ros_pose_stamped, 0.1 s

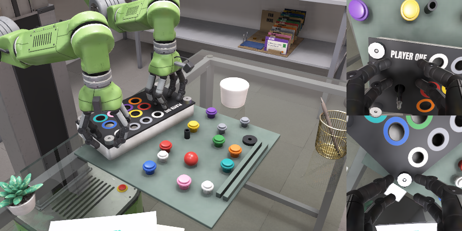R 427 -164 76, 0 0 -100, 82 57 0, 31, tips 18 -24 146, 18 24 147, -18 23 146, -18 -23 147. L 439 71 67, 0 0 -100, -14 -99 0, 40, tips 19 28 147, 18 -28 146, -18 -28 146, -18 28 146. Base. Camera 912 -600 551, -47 69 -55, 84 55 -2
right_pose: {position: {x: 0.4266, y: -0.1644, z: 0.0757}, orientation: {x: -0.462, y: -0.887, z: 0.001, w: 0.002}}
right_gripper: {position: 0.0312}
right_thumb: {thumb_x: 0.0184, thumb_y: -0.0236, thumb_z: 0.1462}
right_index: {index_x: 0.0184, index_y: 0.0236, index_z: 0.1465}
right_middle: {middle_x: -0.0184, middle_y: 0.0232, middle_z: 0.1462}
right_ring: {ring_x: -0.0184, ring_y: -0.0233, ring_z: 0.1467}
left_pose: {position: {x: 0.4387, y: 0.0710, z: 0.0671}, orientation: {x: 0.998, y: -0.070, z: 0.002, w: 0.002}}
left_gripper: {position: 0.0399}
left_thumb: {thumb_x: 0.0188, thumb_y: 0.0276, thumb_z: 0.1468}
left_index: {index_x: 0.0184, index_y: -0.0283, index_z: 0.1462}
left_middle: {middle_x: -0.0184, middle_y: -0.0281, middle_z: 0.1461}
left_ring: {ring_x: -0.0184, ring_y: 0.0280, ring_z: 0.1463}
base: {forward: 0.0000, left: 0.0000, turn_left: 0.000}

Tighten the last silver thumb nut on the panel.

right_pose: {position: {x: 0.4272, y: -0.1646, z: 0.0692}, orientation: {x: -0.463, y: -0.887, z: 0.002, w: 0.002}}
right_gripper: {position: 0.0314}
right_thumb: {thumb_x: 0.0185, thumb_y: -0.0237, thumb_z: 0.1462}
right_index: {index_x: 0.0184, index_y: 0.0237, index_z: 0.1465}
right_middle: {middle_x: -0.0184, middle_y: 0.0234, middle_z: 0.1461}
right_ring: {ring_x: -0.0184, ring_y: -0.0234, ring_z: 0.1467}
left_pose: {position: {x: 0.4375, y: 0.0720, z: 0.0596}, orientation: {x: 0.998, y: -0.070, z: 0.000, w: 0.001}}
left_gripper: {position: 0.0397}
left_thumb: {thumb_x: 0.0189, thumb_y: 0.0277, thumb_z: 0.1470}
left_index: {index_x: 0.0184, index_y: -0.0281, index_z: 0.1466}
left_middle: {middle_x: -0.0184, middle_y: -0.0269, middle_z: 0.1466}
left_ring: {ring_x: -0.0184, ring_y: 0.0277, ring_z: 0.1468}
base: {forward: 0.0000, left: -0.0001, turn_left: 0.000}
